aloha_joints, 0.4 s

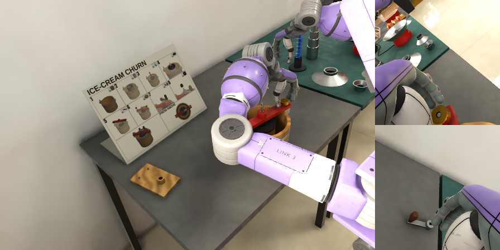R joints 136 47 -77 84 -115 86 -131, 661 -269 961, 0 0 -100, 97 -26 0, 47, tips 15 16 124, 24 77 125, 7 78 125, -10 40 66. L joints 135 23 -79 89 114 -71 -28, 499 -60 941, 0 1 -100, 9 100 1, 39, tips 15 -20 125, 23 -74 125, 6 -74 125, -10 -40 66. Torso joints 248. Base. Camera -19 678 1557, 66 -44 -61, -64 -76 -14
[2.361, 0.402, -1.380, 1.561, 1.995, -1.247, -0.490, 0.41, 0.015, -0.020, 0.125, 0.023, -0.074, 0.125, 0.006, -0.074, 0.125, -0.010, -0.040, 0.066, 2.369, 0.825, -1.347, 1.471, -2.001, 1.503, -2.280, 0.49, 0.015, 0.016, 0.124, 0.024, 0.077, 0.125, 0.007, 0.078, 0.125, -0.010, 0.040, 0.066, 0.248, 0.000, 0.000, 0.000]

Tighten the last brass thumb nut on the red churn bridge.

[2.483, 0.486, -1.515, 1.804, 1.709, -1.060, 0.215, 0.41, 0.016, -0.020, 0.125, 0.023, -0.074, 0.125, 0.006, -0.074, 0.125, -0.010, -0.040, 0.066, 2.364, 0.826, -1.349, 1.472, -2.004, 1.499, -2.279, 0.49, 0.015, 0.016, 0.124, 0.024, 0.077, 0.125, 0.007, 0.078, 0.125, -0.010, 0.040, 0.066, 0.250, 0.000, 0.000, 0.000]
